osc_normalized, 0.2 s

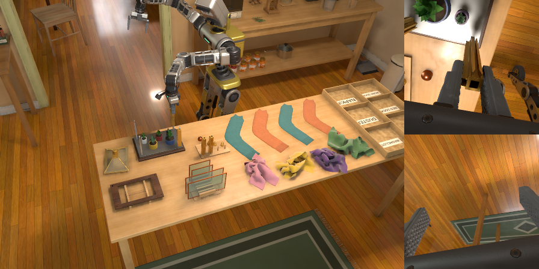R 446 -429 316, 28 9 -96, -93 27 -25, 110. L 501 348 192, 0 -1 -100, -10 -100 1, 22. Base. Camera 1031 1755 1449, -33 -64 -69, -90 44 3

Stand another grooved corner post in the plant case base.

[0.000, 0.000, 0.000, 0.000, 0.000, 0.000, -1.00, -0.001, 0.000, -0.166, 0.000, 0.000, 0.000, 1.00, 0.000, 0.000, 0.000]
